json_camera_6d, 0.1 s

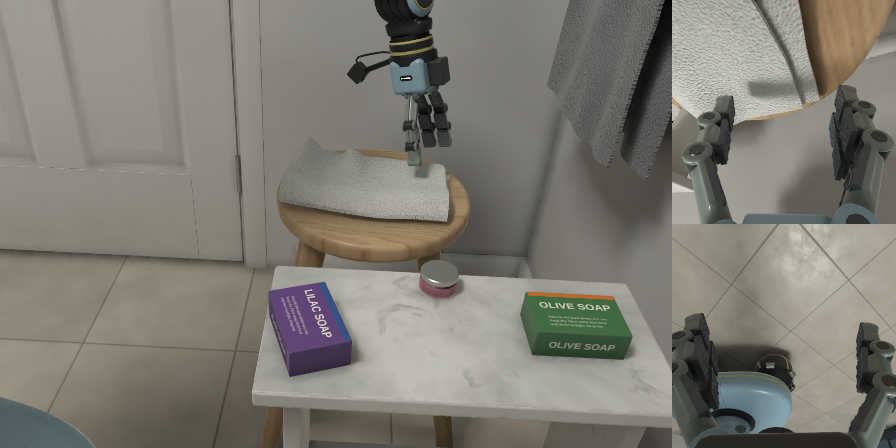R -276 458 43, -4 83 56, -73 36 -58, 104. L 138 -110 992, 19 91 36, 47 -40 78, 77. Camera 955, 4 -83 -56
{"right": {"position": [-0.276, 0.458, 0.043], "rotation": [0.680, 0.437, -0.589, -0.732, 0.358, -0.579], "gripper": 0.104}, "left": {"position": [0.138, -0.110, 0.992], "rotation": [-0.861, -0.025, 0.508, 0.473, -0.404, 0.783], "gripper": 0.077}}

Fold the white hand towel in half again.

{"right": {"position": [-0.276, 0.458, 0.043], "rotation": [0.680, 0.436, -0.589, -0.732, 0.358, -0.580], "gripper": 0.104}, "left": {"position": [0.139, -0.111, 0.988], "rotation": [-0.803, -0.148, 0.577, 0.583, -0.393, 0.711], "gripper": 0.095}}
